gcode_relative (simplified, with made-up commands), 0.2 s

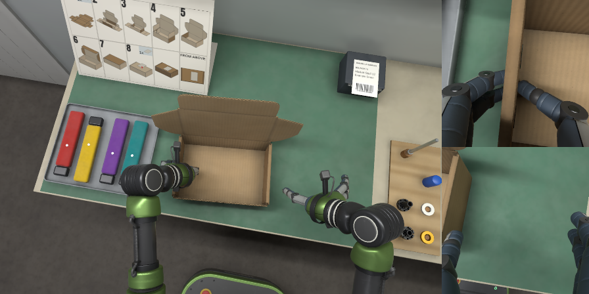R 557 -96 897, 50 1 -87, 31 -94 17, 126, tips 0 -75 145, 12 74 146, -12 74 147. L 562 274 790, 33 12 -94, 12 -99 -8, 7, tips 0 10 142, 12 -14 145, -12 -13 145. Base. Camera 391 128 1760, 25 4 -97, 19 -98 1

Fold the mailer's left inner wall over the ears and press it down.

T2 G91 G1 X0.0 Y0.0 Z0.0 A0.0 B0.0 C0.0 S12.4
T2 M100 (thumb) 0.0 3.0 0.4
T2 M100 (index) 0.0 -3.2 0.4
T2 M100 (middle) 0.0 -3.2 0.4
